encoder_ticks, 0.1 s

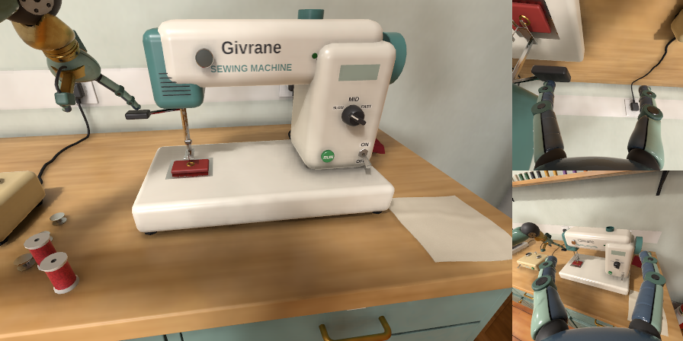R joints 32 19 -15 141 62 -68 89, 337 8 394, 44 89 -10, 90 -44 0, 83, tips 0 -50 96, 0 49 97. L joints -34 52 44 120 39 -80 -45, 272 481 182, 39 40 -83, -71 71 0, 83, tips 0 50 96, 0 -49 97. Torso joints 445. Camera 103 56 297, 69 52 -51, 61 -79 0
2409,2265,1873,3647,2751,1269,3065,83,0,-50,96,0,49,97,1657,2640,2544,3411,2497,1138,1541,83,0,50,96,0,-49,97,445

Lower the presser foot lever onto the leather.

2409,2265,1873,3647,2751,1269,3065,83,0,-49,96,0,49,97,1656,2635,2533,3407,2488,1149,1542,83,0,51,96,0,-49,97,445
